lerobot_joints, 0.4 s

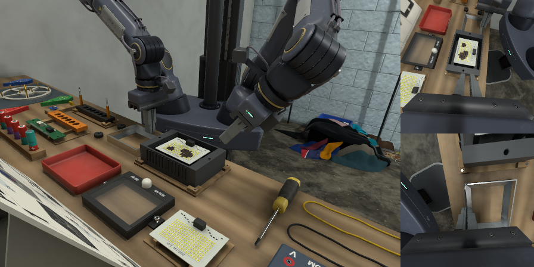R joints 7 33 44 120 -47 59 -3, 340 -74 828, -1 -1 -100, 94 -33 -1, 2. L joints 3 32 -6 79 16 83 -113, 483 190 923, -20 -56 -80, -97 24 7, 11. Torso joints 405. Base. Camera 978 285 1163, -86 -27 -43, -32 94 5
{"right_j1.pos": 7.0, "right_j2.pos": 33.0, "right_j3.pos": 44.1, "right_j4.pos": 120.4, "right_j5.pos": -46.5, "right_j6.pos": 59.3, "right_j7.pos": -2.7, "right_grip.pos": 2, "left_j1.pos": 2.8, "left_j2.pos": 31.7, "left_j3.pos": -6.1, "left_j4.pos": 79.1, "left_j5.pos": 15.9, "left_j6.pos": 83.4, "left_j7.pos": -112.9, "left_grip.pos": 10, "t1.pos": 404.9, "forward.pos": 0.0, "left.pos": 0.0, "turn_left.pos": 0.0}

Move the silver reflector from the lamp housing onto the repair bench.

{"right_j1.pos": 7.0, "right_j2.pos": 33.0, "right_j3.pos": 44.1, "right_j4.pos": 120.5, "right_j5.pos": -46.6, "right_j6.pos": 59.2, "right_j7.pos": -2.7, "right_grip.pos": 0, "left_j1.pos": 1.9, "left_j2.pos": 32.8, "left_j3.pos": -4.1, "left_j4.pos": 85.3, "left_j5.pos": 14.9, "left_j6.pos": 74.9, "left_j7.pos": -118.1, "left_grip.pos": 10, "t1.pos": 404.8, "forward.pos": 0.0, "left.pos": -0.1, "turn_left.pos": 0.0}
